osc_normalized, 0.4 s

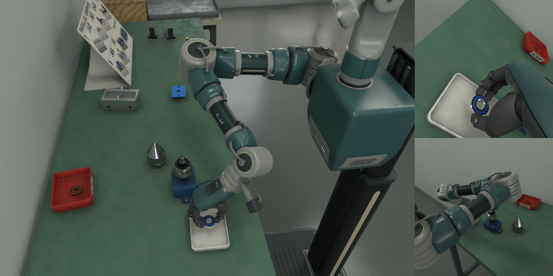R 412 123 55, 0 0 -100, 100 0 0, 27, tips 15 25 124, 24 67 126, 6 66 125, -10 42 57, -21 41 52. Base. Camera 474 609 821, -9 -72 -69, -99 13 -1

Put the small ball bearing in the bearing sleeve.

[0.000, -0.006, 0.051, 0.000, 0.000, 0.000, 0.76, 0.000, 0.000, 0.000, 0.000, 0.000, 0.000, 0.000, 0.000, 0.000, 0.000, 0.000, 0.000, 0.000, 0.000, 0.000, 0.000, 0.000, 0.000]
